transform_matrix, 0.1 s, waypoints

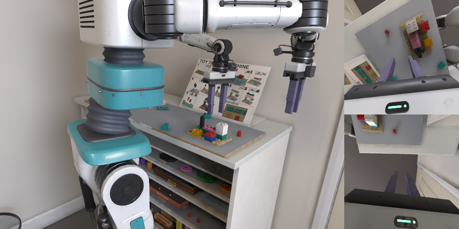R 576 -242 156, -1 0 -100, 99 17 0, 26. L 449 14 92, 0 0 -100, -100 1 0, 48. Base. Camera -243 -771 395, 50 81 -30, 86 -51 5
right matrix: -0.167 0.986 -0.005 0.576 0.986 0.167 0.003 -0.242 0.004 -0.005 -1.000 0.156; gripper: 0.026
left matrix: -0.014 -1.000 -0.003 0.449 -1.000 0.014 -0.004 0.014 0.004 0.003 -1.000 0.092; gripper: 0.048
base: 0.000 0.000 0.000

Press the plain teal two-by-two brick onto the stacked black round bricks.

left matrix: -0.260 -0.966 -0.005 0.488 -0.966 0.260 -0.006 0.091 0.007 0.003 -1.000 0.083
base: -0.001 0.000 0.000
